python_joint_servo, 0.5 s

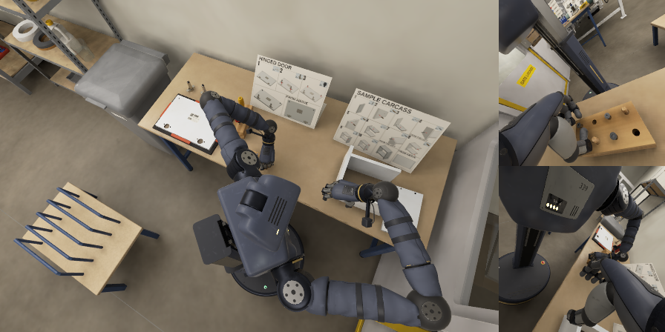R joints 107 32 -95 111 -43 68 119, 347 -14 305, 0 0 -100, -68 73 0, 68, tips 15 5 124, 21 88 125, 4 88 125, -13 88 122, -28 90 109. L joints 57 97 -99 121 -66 64 62, 191 361 43, -3 -4 -100, 56 83 -5, 10, tips 18 -29 106, 18 -65 108, 6 -44 74, -10 -40 66, -21 -39 59. Torso joints 718. Base. Camera 39 -175 1282, 5 41 -91, 92 -37 -11
right.servo_j([1.871, 0.552, -1.656, 1.940, -0.756, 1.191, 2.077])
right.gripper.move(0.068)
right.move_thumb(0.015, 0.005, 0.124)
right.move_index(0.021, 0.088, 0.125)
right.move_middle(0.004, 0.088, 0.125)
right.move_ring(-0.013, 0.088, 0.122)
right.move_little(-0.028, 0.090, 0.109)
left.servo_j([0.987, 1.693, -1.727, 2.114, -1.150, 1.114, 1.086])
left.gripper.move(0.010)
left.move_thumb(0.018, -0.029, 0.106)
left.move_index(0.018, -0.065, 0.108)
left.move_middle(0.006, -0.044, 0.074)
left.move_ring(-0.010, -0.040, 0.066)
left.move_little(-0.021, -0.039, 0.059)
torso.move(0.718)
base.move(0.000, 0.000, 0.000)

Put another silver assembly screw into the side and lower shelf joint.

right.gripper.move(0.069)
right.move_index(0.021, 0.089, 0.126)
right.move_middle(0.004, 0.089, 0.125)
left.servo_j([0.990, 1.677, -1.719, 2.110, -1.149, 1.117, 1.102])
left.gripper.move(0.011)
left.move_index(0.017, -0.065, 0.107)
left.move_middle(0.006, -0.044, 0.073)
